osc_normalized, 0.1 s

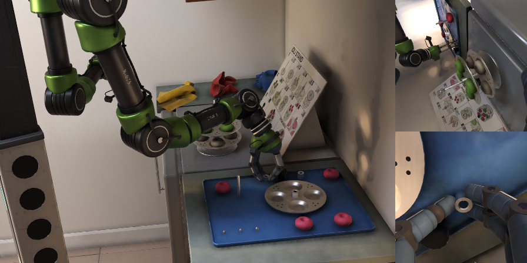R 550 -172 873, 0 0 -100, -56 83 0, 8, tips 0 -13 145, 12 12 147, -12 12 147. L 345 299 986, 18 -92 -35, 30 39 -87, 126, tips 0 75 145, 12 -74 147, -12 -74 147. Base. Camera -230 -1378 1704, 38 82 -42, 89 -45 -7

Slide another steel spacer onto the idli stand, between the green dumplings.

[0.000, 0.000, 0.000, 0.000, 0.000, 0.000, 1.00, 0.000, 0.000, 0.000, 0.000, -0.007, 0.000, 0.000, 0.000, 0.000, 0.000, 0.000, 0.000, 0.000, 0.000, 0.000, -1.00, 0.000, 0.000, 0.000, 0.000, 0.000, 0.000, 0.000, 0.000, 0.000, 0.000, 0.000, 0.000]
